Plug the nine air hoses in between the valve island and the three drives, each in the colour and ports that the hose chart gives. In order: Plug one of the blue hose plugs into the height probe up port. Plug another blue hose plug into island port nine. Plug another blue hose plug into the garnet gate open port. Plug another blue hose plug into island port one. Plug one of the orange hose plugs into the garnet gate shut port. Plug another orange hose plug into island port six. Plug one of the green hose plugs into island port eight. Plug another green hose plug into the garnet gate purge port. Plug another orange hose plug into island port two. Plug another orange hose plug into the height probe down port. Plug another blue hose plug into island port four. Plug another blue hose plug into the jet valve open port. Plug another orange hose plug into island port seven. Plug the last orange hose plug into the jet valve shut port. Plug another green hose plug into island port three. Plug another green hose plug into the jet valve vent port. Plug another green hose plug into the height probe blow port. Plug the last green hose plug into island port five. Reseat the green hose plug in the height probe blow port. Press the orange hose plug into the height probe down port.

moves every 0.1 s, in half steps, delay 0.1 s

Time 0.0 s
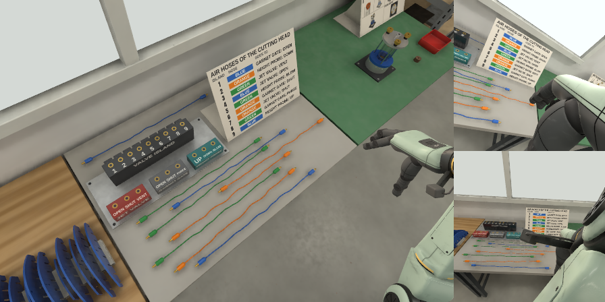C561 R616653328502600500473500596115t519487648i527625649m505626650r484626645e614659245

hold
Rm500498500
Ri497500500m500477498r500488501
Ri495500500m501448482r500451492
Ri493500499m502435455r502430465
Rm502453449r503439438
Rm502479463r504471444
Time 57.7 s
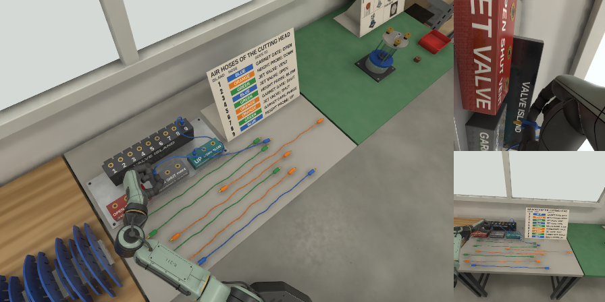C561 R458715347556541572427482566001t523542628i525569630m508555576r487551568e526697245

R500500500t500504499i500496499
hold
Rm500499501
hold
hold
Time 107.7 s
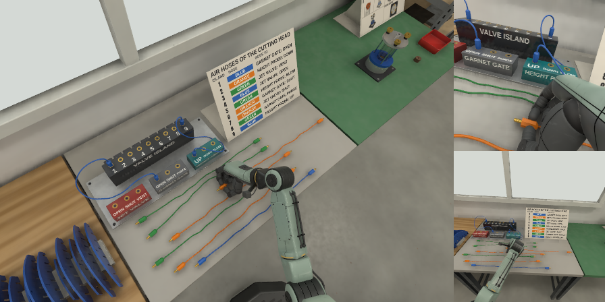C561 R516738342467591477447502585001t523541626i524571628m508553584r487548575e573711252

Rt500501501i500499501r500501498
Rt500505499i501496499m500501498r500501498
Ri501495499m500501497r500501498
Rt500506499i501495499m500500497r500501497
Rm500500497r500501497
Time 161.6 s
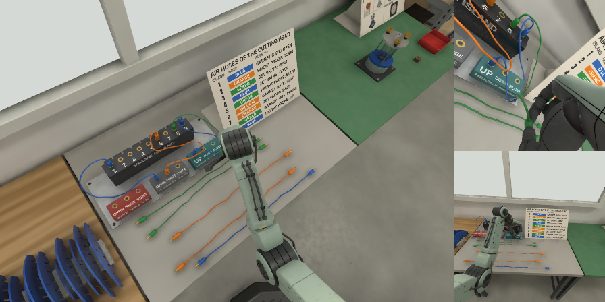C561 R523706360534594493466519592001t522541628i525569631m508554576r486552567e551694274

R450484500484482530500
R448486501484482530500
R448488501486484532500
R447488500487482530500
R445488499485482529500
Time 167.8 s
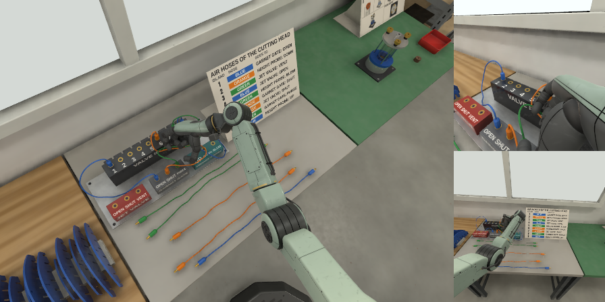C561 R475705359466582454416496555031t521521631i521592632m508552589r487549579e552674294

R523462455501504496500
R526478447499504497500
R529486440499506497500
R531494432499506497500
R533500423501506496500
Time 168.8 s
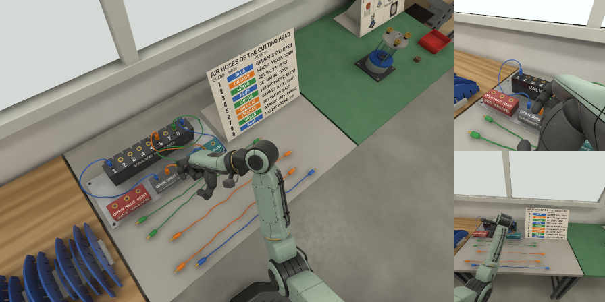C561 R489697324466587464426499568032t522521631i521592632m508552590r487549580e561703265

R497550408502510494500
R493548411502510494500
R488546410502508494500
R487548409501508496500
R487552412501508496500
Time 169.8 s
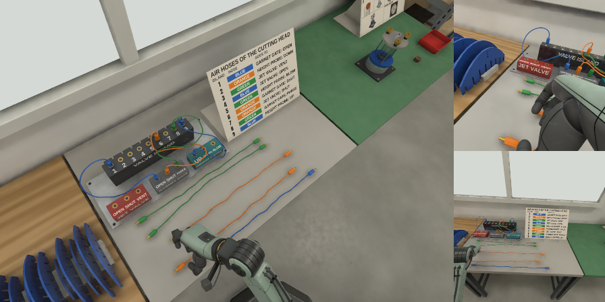C561 R485725279468591474439501579032t522521631i521592632m508552590r487549580e577719220

R499538494
R500520500
hold
hold
R498504499t500501498i500499499
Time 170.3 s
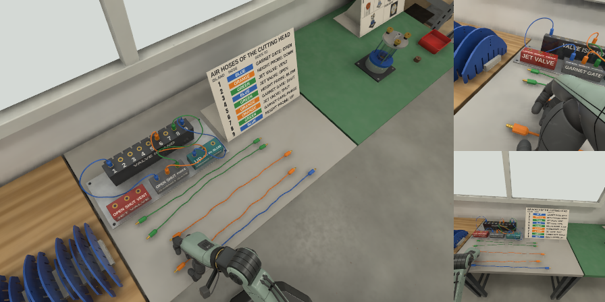C561 R485733276468591474440501580032t522521631i521592632m508552590r487549580e581719215

R496510495t501505498i501495498
R494518491t500508498i501492498
R491522489t500510499i501490499
R491520492t500508500i501490500
R496516495t500506500i500495500
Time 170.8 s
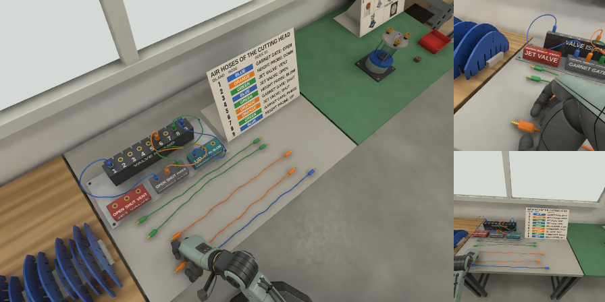C561 R483737275468591474440501580018t522530629i523582630m508552590r487549580e582719214

R498508499i500498500
Rt500501499i501495498m500500498r500500499
Rt501508496i502488495m500499496r500500496
Rt501514494i503483492
Rt501512496i502488496m500500496r500500496
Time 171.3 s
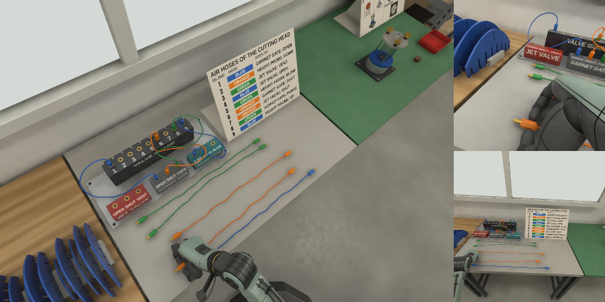C561 R483738274468591474440502580005t523537626i525571627m508552587r487549577e582719214

Rt500505500i500495501m500500496r500500497
R500502500t500500502i500499502m500500496r500500497
Rt499496502i499502502m500500496r500500497
Rt500497501i500501500m500500496r500501497
Rt499499500i500500499m500500496r500501497
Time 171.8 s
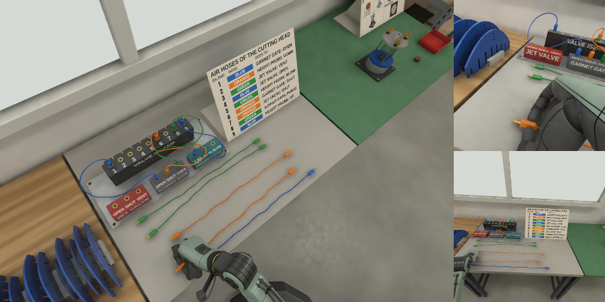C561 R483738274468591474440501580003t523539627i525569629m508552581r487549572e582719214

Ri500498499m500500497r500501497
Rt500501500m500501498r500501497
R501504498t500502500i501497499
Rm500502499r500502499
Rt500505500i501494499
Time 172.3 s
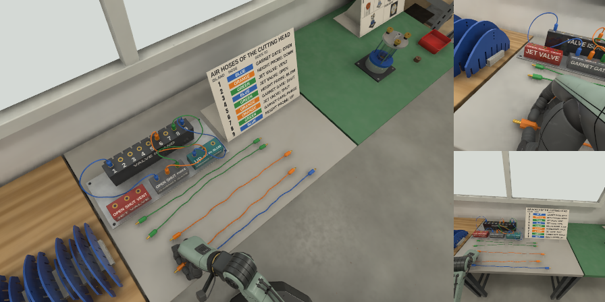C561 R483738274468591474440501580002t523539626i525569628m508553577r487550568e582719214

Rm500501499
hold
Rt500506499i501494498
hold
hold
R498504499
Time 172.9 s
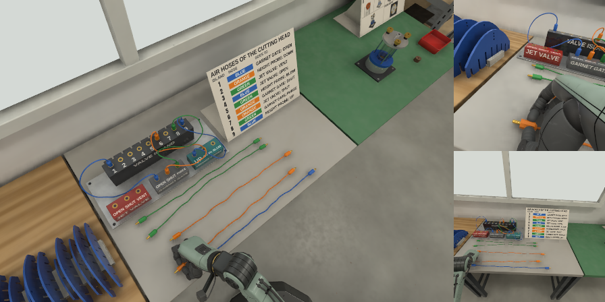C561 R483738274468591474440501580002t523540627i525568629m508554576r487552568e582719214

hold
hold
R501500498
R501494498
R500486500
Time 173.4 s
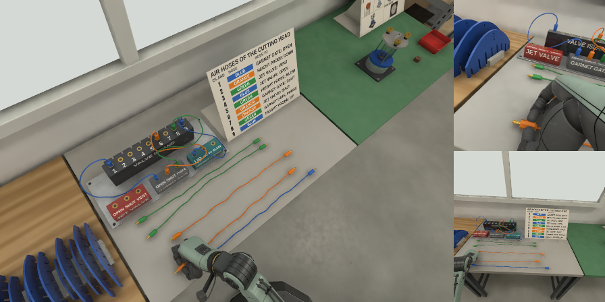C561 R483738274468591474440502580002t523540628i525568629m508554576r487552568e582719214

R502476501t500503499i500496498
R502468501t501501500i500498499
R500466500m500500501r500499501
R500478500t501502499m500499502
R500492500t500504499i500496499r500499502
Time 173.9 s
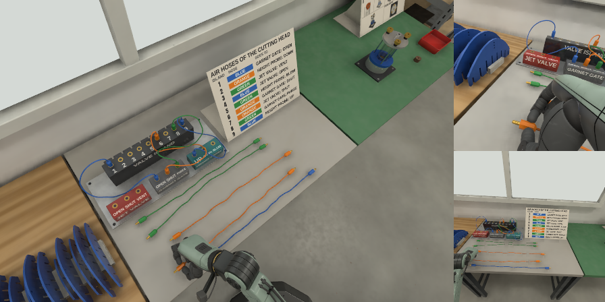C561 R483730274468591474440501580003t523539629i525567629m508554576r487551568e580719215

hold
hold
hold
R497478505501500498500t501505498m500500501
R491454513503498495500i501496498
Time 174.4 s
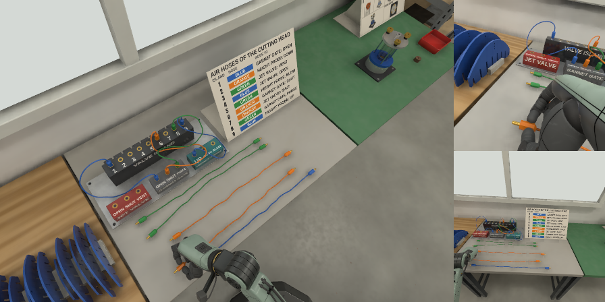C561 R483730274468591474440502580002t522539629i525567630m508553578r487551570e580719216

R475450534511496491500m500501500r500500499
R457454553517496485500t501506497i501495497m500501499
R449452565522494481500t501505498i501496498m500501498r499501498
R450448567528492480500
R452450564529492479500t501506497i501495497
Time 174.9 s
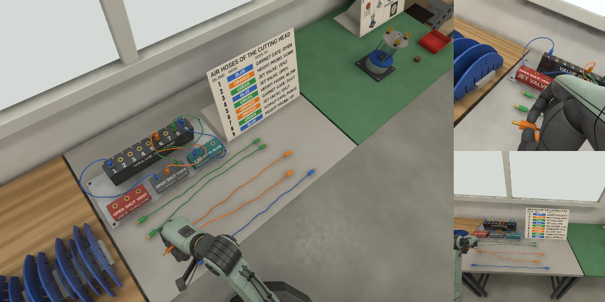C561 R474716288481597488436497577002t522539629i525567630m508554577r486551568e563716230

R454452561530494477500t501507497
R456456557529494479500t501508497i501493497
R459460554529492479500t501509496i501493496
R459464554531492480500i501492496
R458468556531492480500
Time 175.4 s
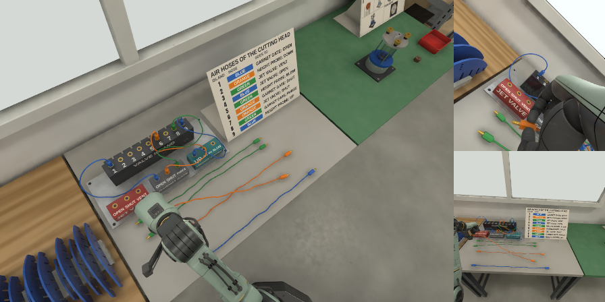C561 R462703307504599517429491570002t522540629i525567630m508554576r486552568e539705244

R459470554531492480500t502509496
R459472554531494480500m500500499
R456476555531494480500
R456478557532492478500
R456482557532492478500
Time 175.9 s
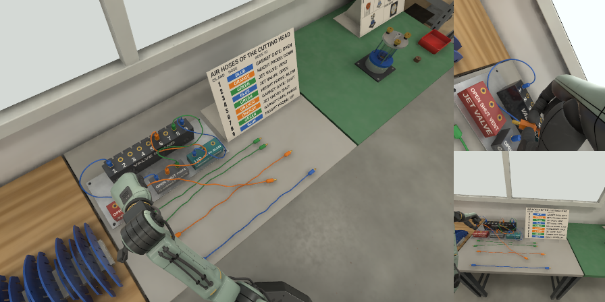C561 R452696322520589541423488563001t523540629i525567630m508554575r486552568e528697247

R455486559531492480500
R454488561531490480500
R450490563531490480500
R448496566530492481500
R447500568530492481500
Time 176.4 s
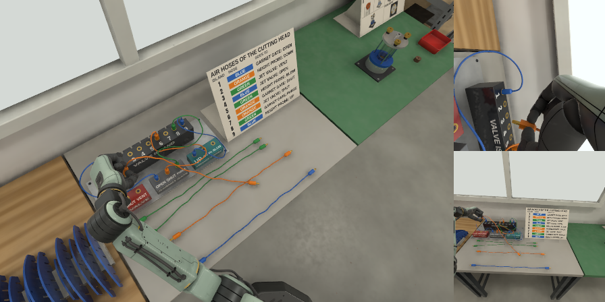C561 R438691343534566567416490553001t523540629i525567630m508554575r486552568e515685252

R452506564526490483500
R458514559523492487500
R466526550521492487500
R475546534518492488500
R485562519514494493500
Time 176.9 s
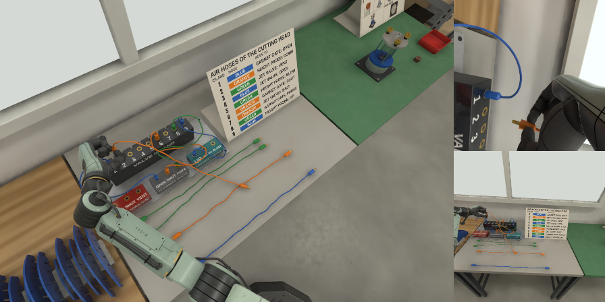C561 R428693358539547579412493547001t523540629i525567630m508554575r486552568e508674257

R493560507509496497500
R499544502
R501524498500498500500t501508497
Rt500506498i501495498r500500499
Rt500505498i501496499
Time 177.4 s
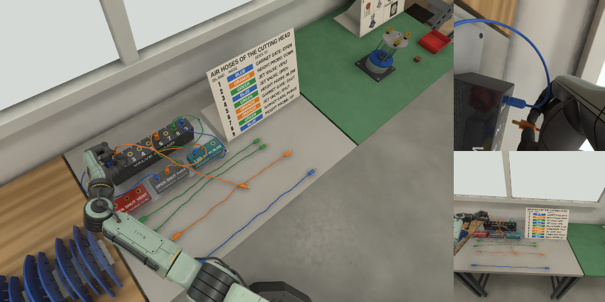C561 R427704359539541583411493545001t523540629i525567630m508554575r486552568e507673257

Rm500500501r501500500
R502504501t500507497i501494497
R502514501502498497500
R503520499i501493497
R503518499501500498500
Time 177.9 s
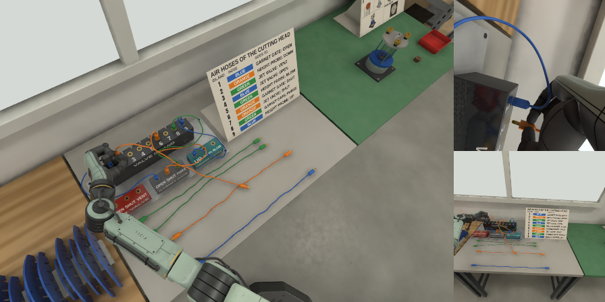C561 R427706359538540583411494544001t523540629i525567631m508554576r487552568e508673257

R502512501
R500510500
R500512500t500508497i501493496m500500499
R501514503t501509496i502491495
R501514503t502511496i502490495
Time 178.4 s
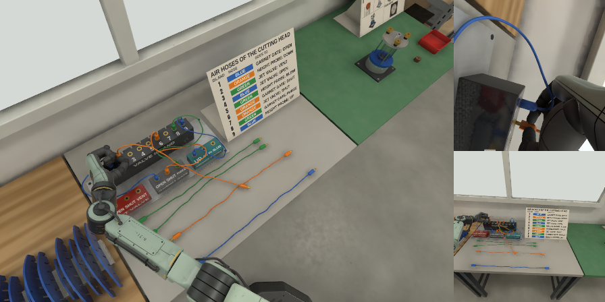C561 R427708359539539584411493544001t521541628i525567631m508554576r487552568e507672257

R501512503t502512495i502489494
Rt503513494i502487492
Rt503515494i503486492
hold
Rt503514494i503487492m500500501
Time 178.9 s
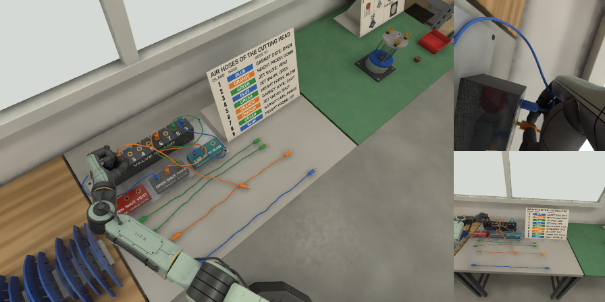C561 R427709359539539584411493544001t521541629i524567632m508554575r487552568e507672257

R501506503t502508496i501494495m500499505r500498504
R502504504t502500499i499504498m500499507r500496508
R504496505t501497500i498508499m500498510r500498507
R503488507t502496501i499509500m500500507r500499507
R504482508t501496501i499507501m500500507r500500505
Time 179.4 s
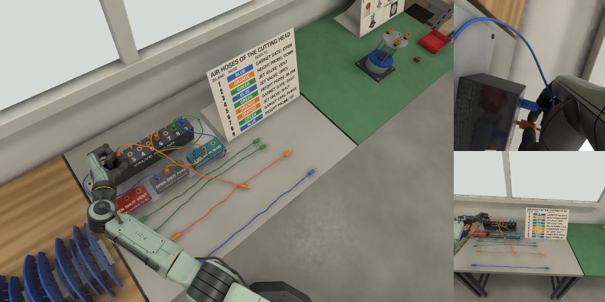C561 R427708360539539583411494544003t522539628i524572630m508552584r487549575e507672257

R506478506i498504500
R506478506i499501500r500500502
R504482505t500501500i500499500
R502490501i500498500
R500498500
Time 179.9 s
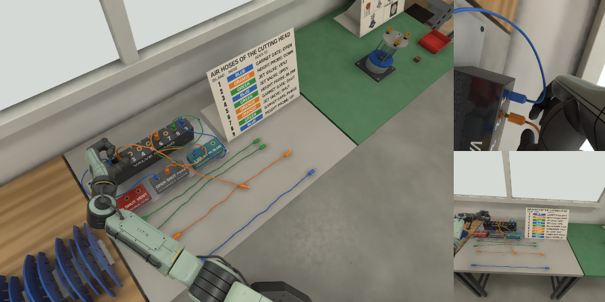C561 R428703361539539583411494544009t523537629i523577631m508552589r487548580e508673258

hold
hold
R499500497t499501500i500497500
R498502496t500503500i501495500
R498504496t500503500i501495500
R499504497t500503500i501495500
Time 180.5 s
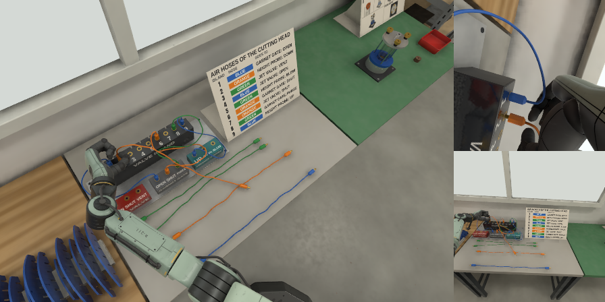C561 R428703361539539583411494544004t522539629i524572631m508552589r487548580e508673258

R501504498t500503500i500496500
R501504498t500503500
Rt500504500
R501504498t500501499i501497499
R502508497t500505497i501494497m500500497r500500497
R502514497t501504497m500499496r500500496
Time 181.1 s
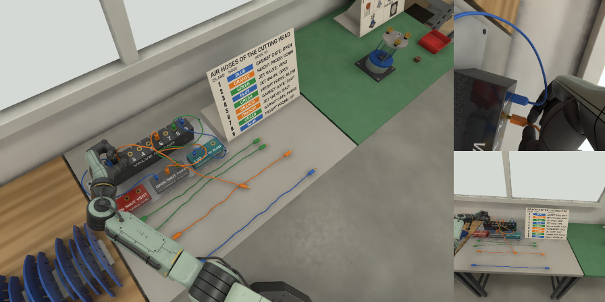C561 R428704360539539583411494544000t522543629i524568631m508552589r487548580e508673257

R501518498t501505497i501494497
R502522501i501494498m500500496r500500497
R502524501m500500496r500500497
R503526502t501505498m500500496r500500497
Rm500500496r500500497
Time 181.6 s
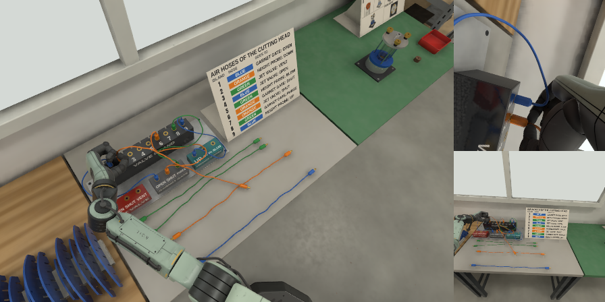C561 R428706360538539584411493544000t522544627i525566630m508552583r487549574e508673257

Rm500500496r500501497
R503508499t502504499i501495498m500500496r500501497
R501498498t502503499m500501497r500501497
R499498497t501502500i501496499r500501498
Rt500501499i500497499m500501500
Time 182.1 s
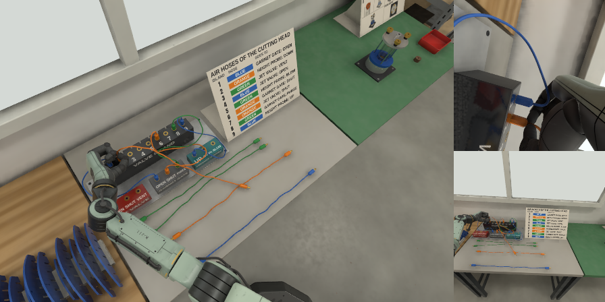C561 R428706360539540583411493545000t522545628i525566630m508552577r487550570e508674257

Rt500501499m500500503r500500502
Rt500501499i500498499m500500504r500500504
Rt500501500m500500505r500499505
Rm500500505r500499504
Rt500501500i500499500m500500503r500499503
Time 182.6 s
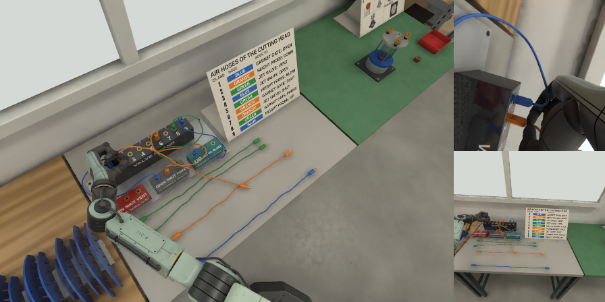C561 R428706360539539583411494545000t522544628i525566631m508553581r487550572e508674257

R502496501t500497500i500503500m499500503r500500503
R499488497t500492502i499509500m499499504r500500504
R495472489t500491500i499512499m500499505r500499504
R492454480500502500500
R493432474502506501500m500501502r500500502
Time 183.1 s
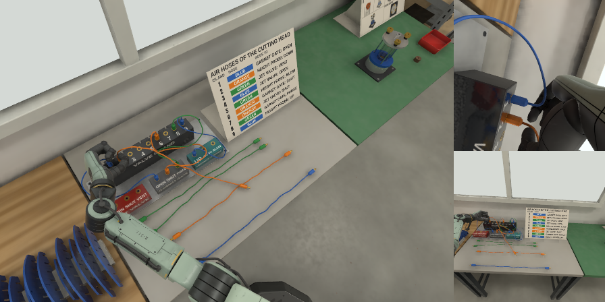C561 R427703359539539583411494544006t522538630i524574631m508552587r487549578e508674256

R503424471502510501500
R527444463499512502500
R550466454499514502500
R566480445499518502500
R576486438499520502500
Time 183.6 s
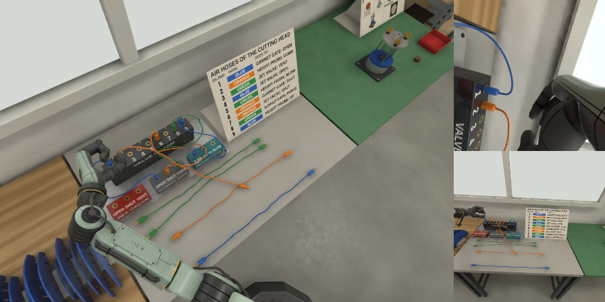C561 R432688349545540580415492552011t522535629i524578630m508553589r487549580e509679251

R581494434499524502500
R584500436499526502500
R586504440498528503500
R589508444498530503500
R590512449497530501500
